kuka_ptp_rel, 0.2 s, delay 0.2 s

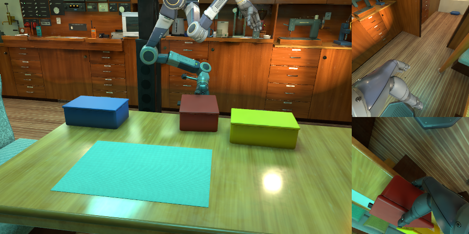R joints -2 -22 -12 92 -53 -84 -68, 229 -346 767, 8 -99 -7, -1 7 -100, 96, tips 15 -13 123, 21 107 124, 4 101 126, -12 99 122, -28 105 102. L joints -66 59 35 98 -63 -109 63, 476 -14 1119, 24 -39 -89, -54 -82 21, 96, tips 15 12 123, 21 -106 124, 4 -106 125, -13 -107 122, -28 -104 102. Torso joints 630. Camera 379 -1615 1194, -19 91 -36, 98 20 1

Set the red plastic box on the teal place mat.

R: GRIP(87.7)
R: SET_thumb({thumb_x 0.1, thumb_y 13.2, thumb_z 3.0})
R: SET_index({index_x 0.0, index_y -7.1, index_z 1.8})
R: SET_ring({ring_x -0.1, ring_y -2.8, ring_z 0.0})
